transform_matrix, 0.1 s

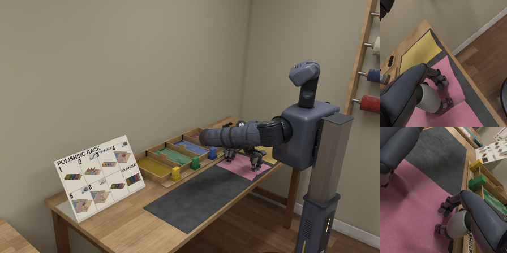R 528 -65 18, 1 1 -100, -13 99 1, 24, tips 15 27 125, 24 67 127, 6 65 125, -10 40 66, -21 39 59. L 356 -97 17, 0 -1 -100, -12 99 -1, 24, tips 15 -27 124, 24 -69 126, 7 -64 125, -10 -40 66, -21 -39 60. Base. Camera -729 1392 1009, 70 -61 -38, -65 -76 4
right matrix: -0.991 -0.131 0.005 0.528 -0.131 0.991 0.009 -0.065 -0.006 0.009 -1.000 0.018; gripper: 0.024; thumb: 0.015 0.027 0.125; index: 0.024 0.067 0.127; middle: 0.006 0.065 0.125; ring: -0.010 0.040 0.066; little: -0.021 0.039 0.059
left matrix: -0.992 -0.124 -0.001 0.356 -0.124 0.992 -0.012 -0.097 0.002 -0.012 -1.000 0.017; gripper: 0.024; thumb: 0.015 -0.027 0.124; index: 0.024 -0.069 0.126; middle: 0.007 -0.064 0.125; ring: -0.010 -0.040 0.066; little: -0.021 -0.039 0.060
base: 0.000 0.000 0.000

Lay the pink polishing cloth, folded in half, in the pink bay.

right matrix: -0.991 -0.131 0.005 0.528 -0.131 0.991 0.010 -0.066 -0.007 0.009 -1.000 0.024; gripper: 0.025; index: 0.025 0.068 0.127; ring: -0.010 0.040 0.067; little: -0.021 0.039 0.060
left matrix: -0.992 -0.125 0.000 0.357 -0.125 0.992 -0.013 -0.096 0.002 -0.013 -1.000 0.023; gripper: 0.025; thumb: 0.015 -0.028 0.124; index: 0.024 -0.067 0.126; middle: 0.007 -0.065 0.125; little: -0.021 -0.039 0.059
